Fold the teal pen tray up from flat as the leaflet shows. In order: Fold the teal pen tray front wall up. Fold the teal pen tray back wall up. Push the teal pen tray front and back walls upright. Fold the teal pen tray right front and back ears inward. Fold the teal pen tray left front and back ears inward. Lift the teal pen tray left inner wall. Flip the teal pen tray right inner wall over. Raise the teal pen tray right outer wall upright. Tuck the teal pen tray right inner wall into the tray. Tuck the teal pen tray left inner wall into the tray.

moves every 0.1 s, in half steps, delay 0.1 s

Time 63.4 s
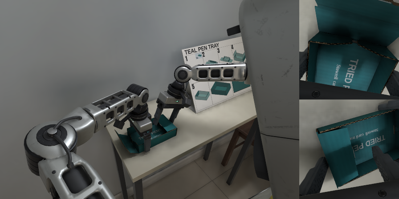C535 R513620379468593481420463452074e599561367 L490631366500600500449500586103e453567305

hold
hold
R504502504497500503500
R511504508497500506484
R517506511497500506500
R513502507497500506485
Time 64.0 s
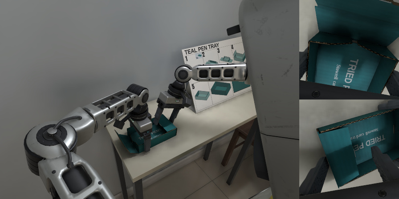C535 R514621380467592480421462453059e600562368 L490631366500600500449500586103e453567305

R511506506
R507508504500500500488
R509514506504500490500
R506520503508500483495
R506522503513500479500
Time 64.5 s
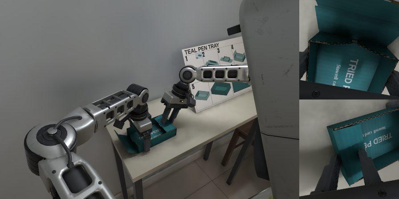C535 R517623381467592481420462453032e602563368 L490631366500600500449500586103e453567305

R504524501514500477497
R503526503515500473500e450482485
R501526504518500470500
R503514506517500474500
R506502506513500479486
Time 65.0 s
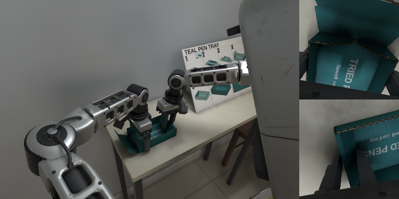C535 R518629382490599494415488449024e591558365 L490631366500600500449500586103e453567305

R507496507507500487500
R506496506
hold
hold
R501500501501500499495
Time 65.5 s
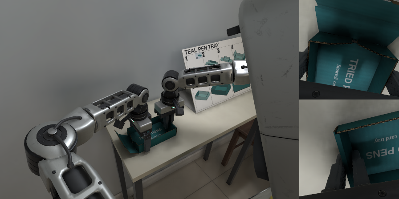C535 R519629383499600499414499449012e587557363 L490631366500600500449500586103e453567305

hold
hold
hold
R500506500
R500514500
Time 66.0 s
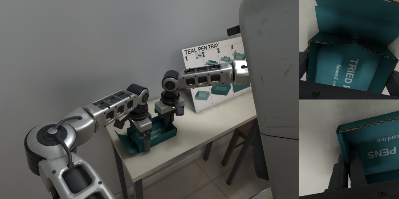C535 R520629383500600500414500449006e587557363 L490631366500600500449500586103e453567305

R501518501
R501520501
hold
hold
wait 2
L501504499500500500507
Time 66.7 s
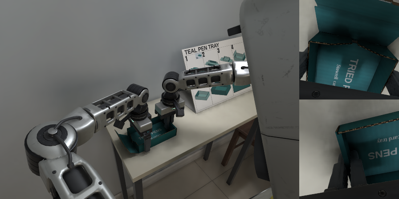C535 R520630383500600500414500449007e587558363 L490631366500600500449500586103e453567305

L497492500
L494472500
L492438500
L490418493500496500500e500460483
L482424482499466496500e491462472
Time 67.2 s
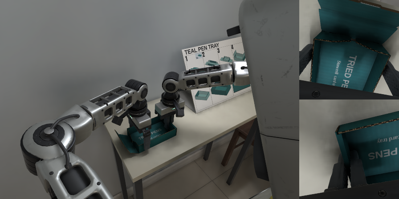C535 R520630383500600500414500449006e587558363 L489625365500600500449500586110e453564303

L473442473499434493486e481470462
L464464465497420492500e473480453
L457478461497418492486e467488445
L450490456497418492500e464496439
L446498455497418492485e463500432
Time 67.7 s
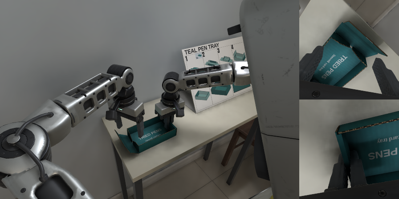C535 R520630383500600500414500449006e587558363 L481610357506600501411505545081e447557292

L447512456496418493500e466506435
L455524461496418493486e470512439
L466542469497418492500e474518449
L476550479499422493485e480518460
L487534490499452496500
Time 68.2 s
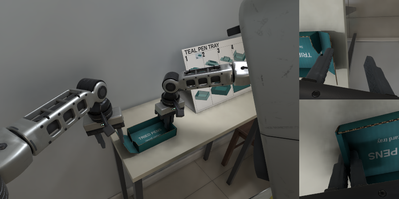C535 R520630383500600500414500449006e587558363 L469615346511599505406513469052e438559276

L494512497499484499500
hold
hold
hold
L517512517508500486500
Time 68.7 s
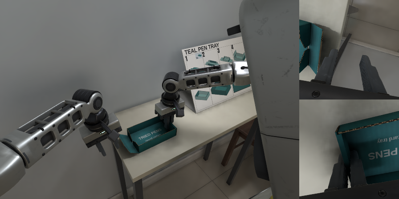C535 R520630383500600500414500449006e587558363 L467619345512599507415514450038e437561273

L530518532514500474500
L531510542514500477500
L531500548508500486500
L529498545503500497500
L524500538496500507500
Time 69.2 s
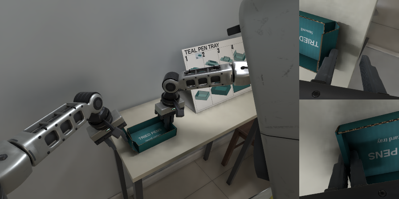C535 R520630383500600500414500449006e587558363 L474621354527595516418531452037e436565276

L521500527490500518500e533470552
L518500518487500524500
L510502510489500517500
hold
hold
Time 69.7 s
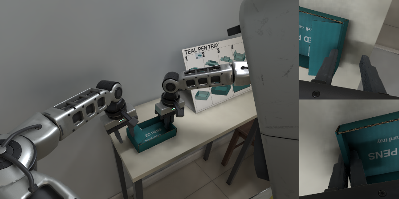C535 R520630383500600500414500449006e587558363 L479620359513599507415515450037e444559289

L501502501
hold
L501504501501500501500
L501516501496500507500
L503528503492500511500
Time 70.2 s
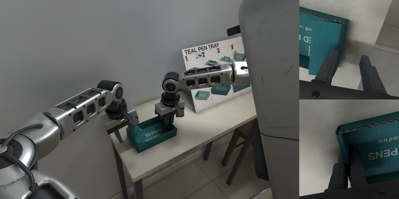C535 R520630383500600500414500449006e587558363 L479621360512599508415514450037e444559289

L504522504499500501500
L506514506507500487489
L513510510513500476500
L518508513514500474483
L517514511513500479500
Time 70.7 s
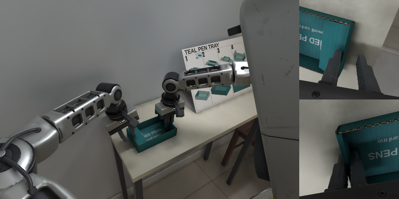C535 R520630383500600500414500449006e587558363 L482621361521597512416524451018e443561289

L517520511507500487500
L517528508496500504500
L511530506487500521505e528482539
L506530503483500528500e540474548
L503526503482500530500
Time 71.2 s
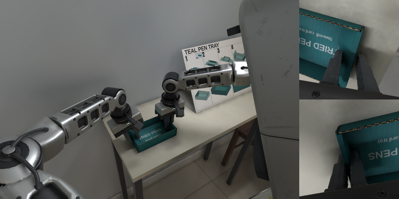C535 R520630383500600500414500449006e587558363 L485627363518598511416521451023e444563291

L497514500485500527500
L492502497487500521486
L490498496
L492496497497500503500
hold
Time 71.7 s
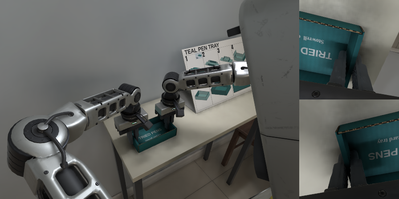C535 R520630383500600500414500449006e587558363 L484629362500600500414500450010e452559300

L497500500
hold
L497502500500500500497
hold
hold
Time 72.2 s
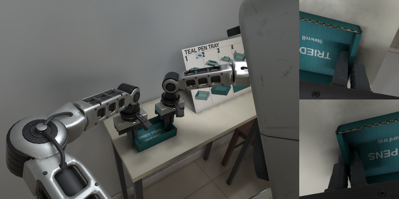C535 R520630383500600500414500449006e587558363 L484629362500600500414500450006e452559299

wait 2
L499508501
L499516501
L499520501
L499524499
L499524499
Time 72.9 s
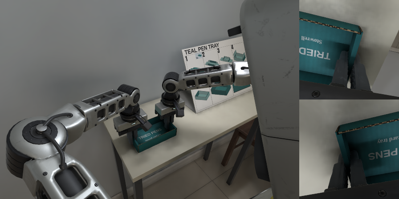C535 R520630383500600500414500449006e587558363 L484630362500600500414500450007e452559299

hold
hold
hold
R500506500 L500508500
R499498499499498499514 L503496500499498501514
R499474499e499484493 L501474501
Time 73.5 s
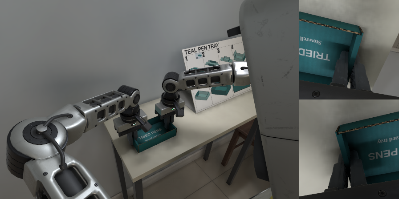C535 R520630383500600500414500449006e587558363 L484630362500600500414500450006e452560299

R499448499500500500518e501474490 L500448500500500500511
R503430497e507466487 L501430493
R510424493500500500524 L504422484500500500524
R524418482 L510416467e500458466
R538418470500500500535 L514416449499500499535e496456456
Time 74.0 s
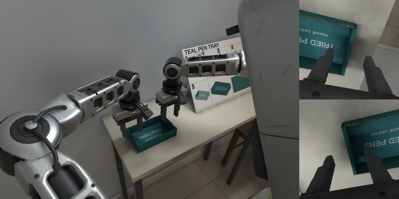C535 R521614382500600500414500449050e588551361 L484614360500600500414500449049e452553296

R548428460 L518426436e491464449
R551444457499500499530 L517442435500500500531
R534468472 L510468459
L504490487
L500502500
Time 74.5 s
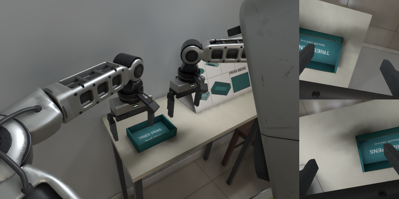C535 R532599373500600500414500449110e601541357 L488598346500600501414500449110e450545285

hold
hold
hold
hold
hold
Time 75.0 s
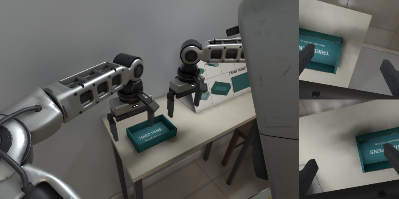C535 R531599373500600500414500449110e601541357 L488599346500600500414500449110e450545285

hold
hold
hold
hold
hold
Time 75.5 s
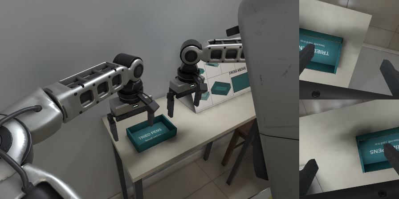C535 R531599373500600500414500449110e601541357 L488599346500600500414500449110e450545285

done
